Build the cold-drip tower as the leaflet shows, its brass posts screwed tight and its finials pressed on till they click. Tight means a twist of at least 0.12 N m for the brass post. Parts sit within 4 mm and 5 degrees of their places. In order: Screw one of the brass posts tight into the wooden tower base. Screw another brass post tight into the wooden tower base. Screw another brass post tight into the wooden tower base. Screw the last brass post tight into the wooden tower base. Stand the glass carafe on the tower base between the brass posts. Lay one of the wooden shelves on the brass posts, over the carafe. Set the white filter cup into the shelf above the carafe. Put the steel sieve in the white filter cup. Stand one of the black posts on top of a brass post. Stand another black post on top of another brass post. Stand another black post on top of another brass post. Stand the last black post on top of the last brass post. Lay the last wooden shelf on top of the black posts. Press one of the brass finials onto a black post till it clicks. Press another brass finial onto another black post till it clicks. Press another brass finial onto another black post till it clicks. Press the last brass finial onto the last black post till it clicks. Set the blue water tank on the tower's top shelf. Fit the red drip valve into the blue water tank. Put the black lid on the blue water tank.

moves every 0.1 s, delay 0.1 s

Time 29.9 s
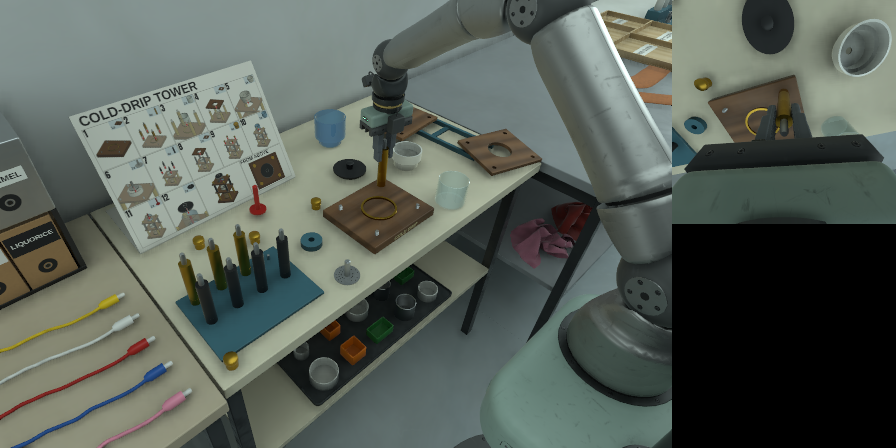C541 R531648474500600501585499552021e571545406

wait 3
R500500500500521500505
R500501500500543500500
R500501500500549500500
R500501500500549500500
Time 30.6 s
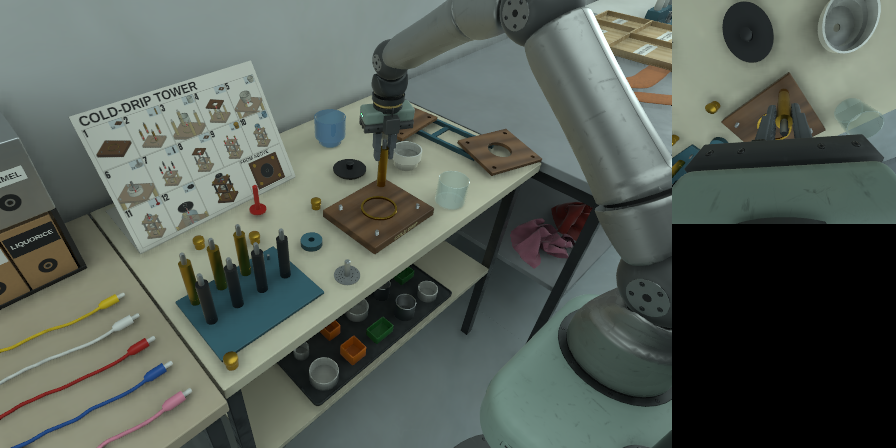C541 R531648474501600501599499513021e568545405

R499501500500549500500
R499501500501549501500
R499501500501549501500
R499501500501549500500
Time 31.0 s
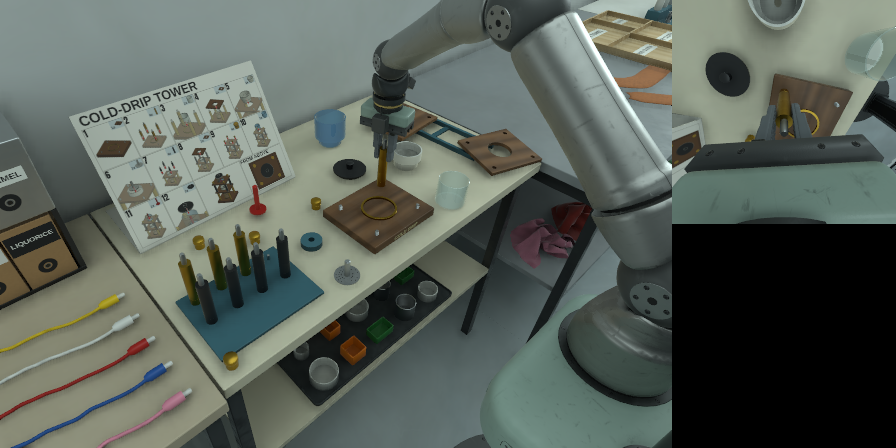C541 R531648474500600501581500441021e563545402

R499501500501549500500
R498502500501549501500
R498502500501549501500
R498502500501549501500
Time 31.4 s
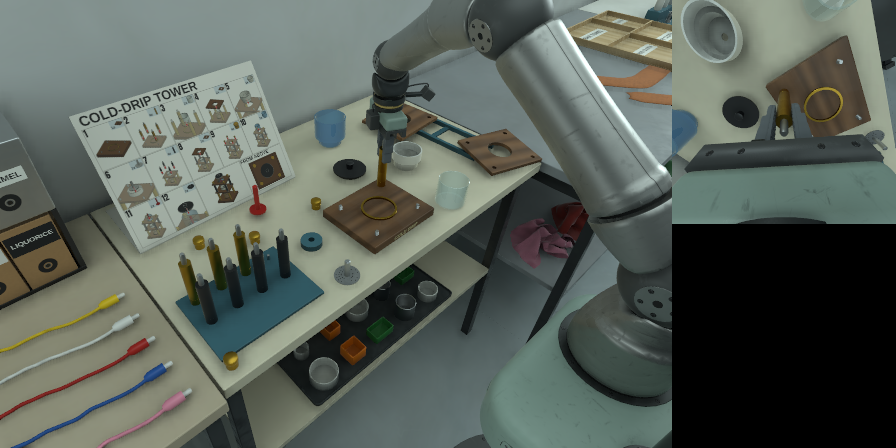C541 R531648473501600500519500402021e557547398

R498502501501549501500
R498501501501547500500
R498501501501533500500
R498501501501518500515
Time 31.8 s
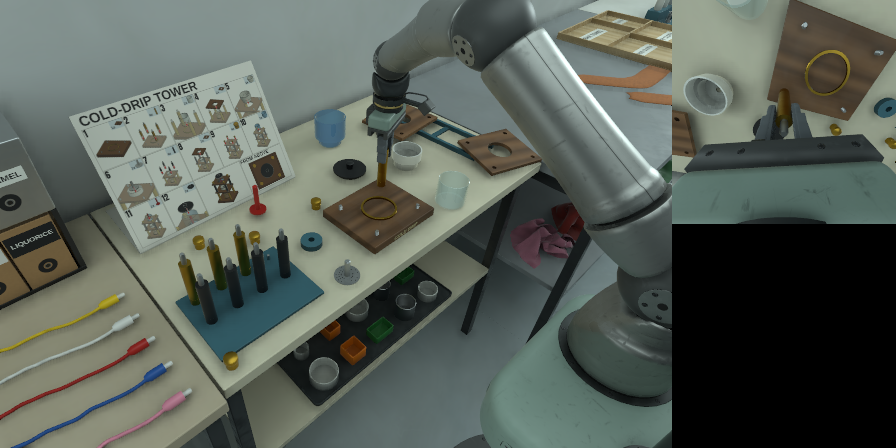C541 R530648473500600500450500413021e551549395

R498501502501507500510
hold
hold
R501500500500497500500
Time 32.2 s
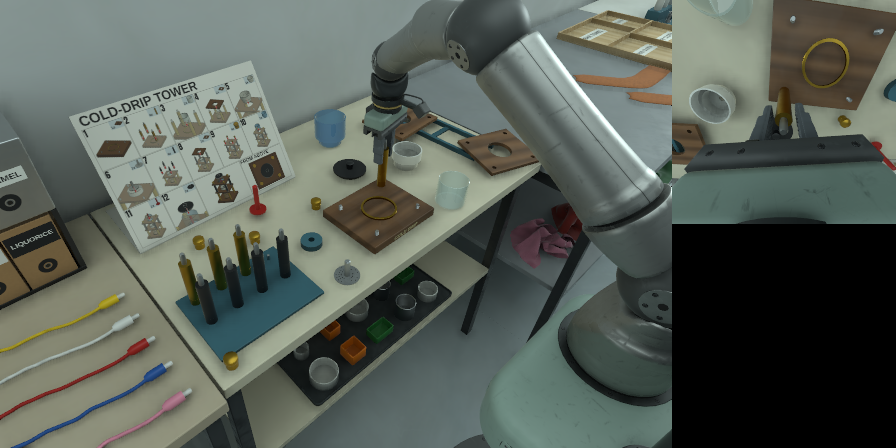C541 R530649474500600501441501419031e550550395

R500500500500479500500
R501500500500459500500
R501500499500450500500
R500500499500449499500
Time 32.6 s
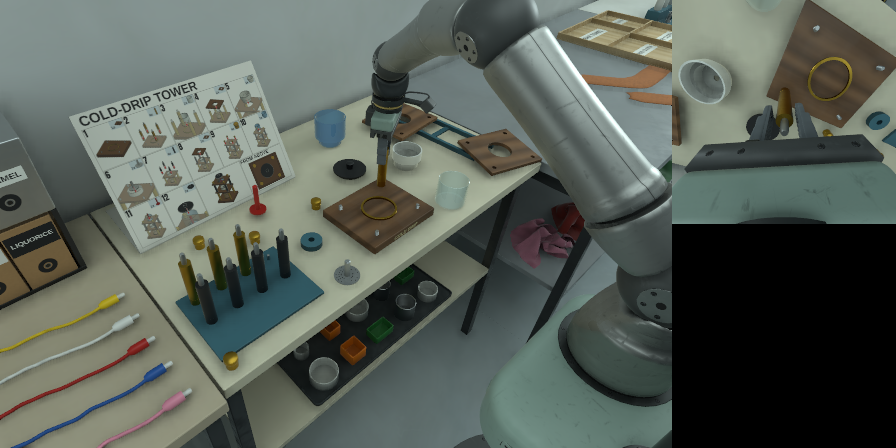C541 R530649474500600501480501402031e552549396

R500500500500449499500
R500500501500449500500
R500500500500450500500
R500501499500450499500
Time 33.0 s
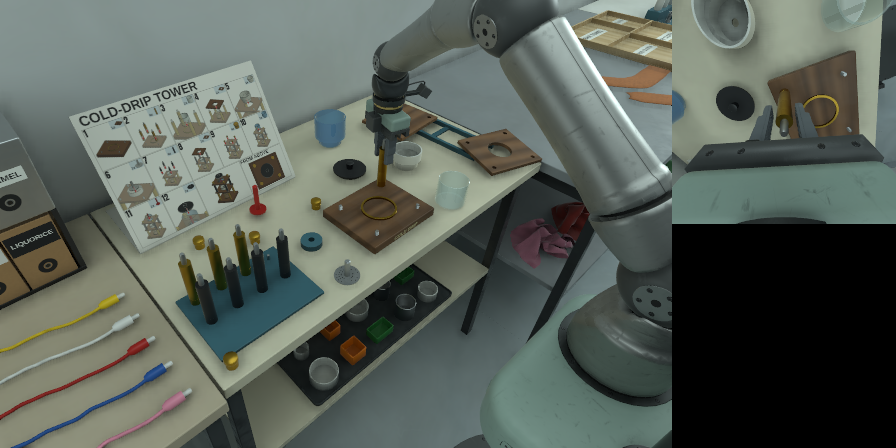C541 R531649474500600501555501416031e558546399

R500500500499449499500
R501500500499449500500
R501500500500450500500
R500499499500450499500
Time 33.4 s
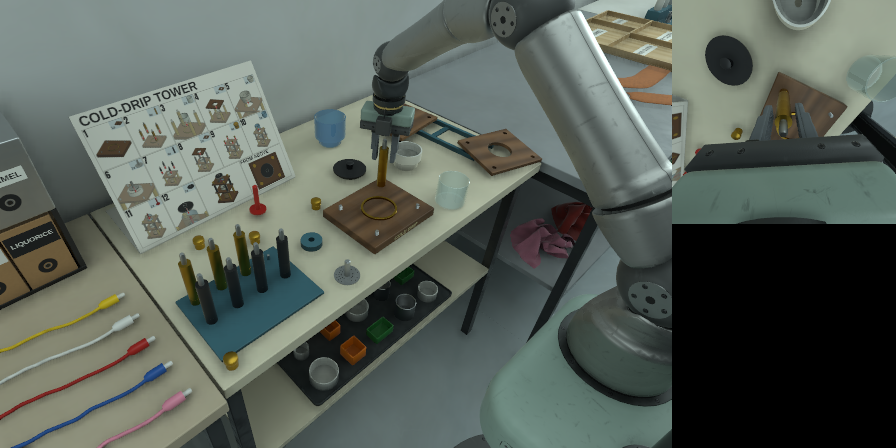C541 R531649474500600501598500479031e564545403

R499500500500449499500
R500500500500449500500
R500500500499450500500
R500500500500450499500
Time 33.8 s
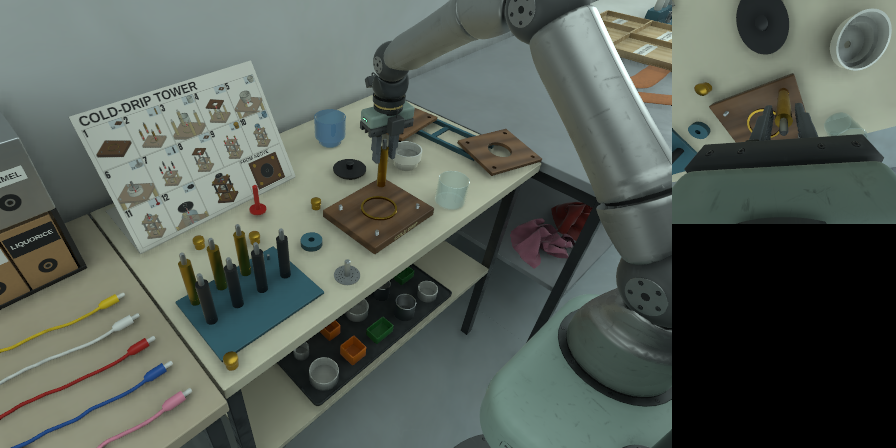C541 R531649474500600501584499554031e570544406

R500500500500450499500
R501499500500450500500
R501500500500449500500
R500501500500449499500
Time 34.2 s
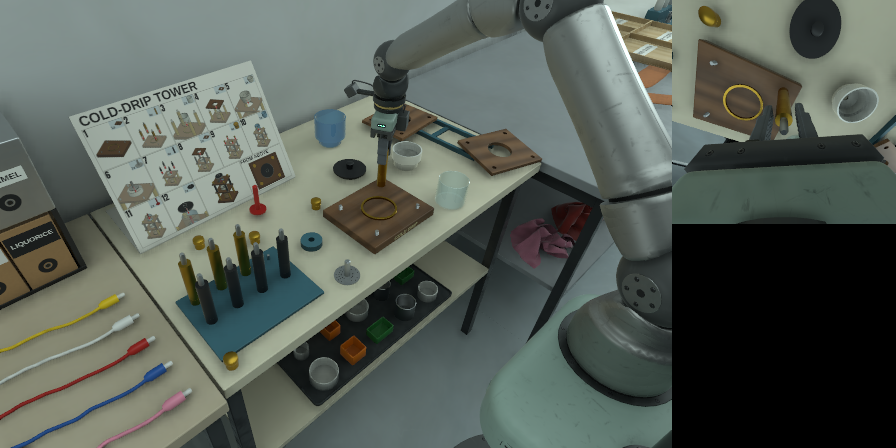C541 R531649474500600501522499598031e576545409

R499500500500449499500
R500499500500449499500
R500499501500450500500
R499500501499450500500
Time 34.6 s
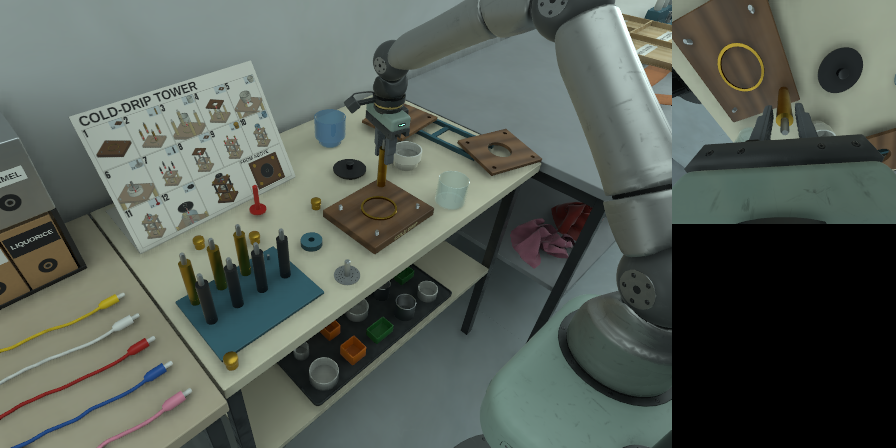C541 R531648474500600502446499584031e581546412

R500501500500449499500
R500500500500449499500
R499500500500450500500
R500501501500453500500
